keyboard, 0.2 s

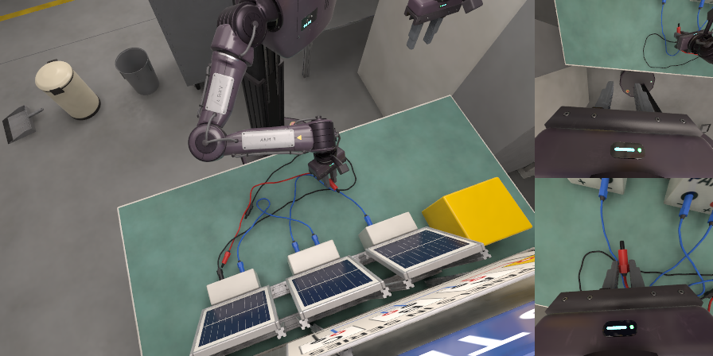R 152 967 382, 20 94 -28, -81 0 -59, 18. L 346 611 614, 3 100 -9, -94 -1 -33, 36. Base. Camera 1092, -5 92 38, 100 6 0

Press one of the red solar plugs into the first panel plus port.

R> d47 f11 w6 e1 x18
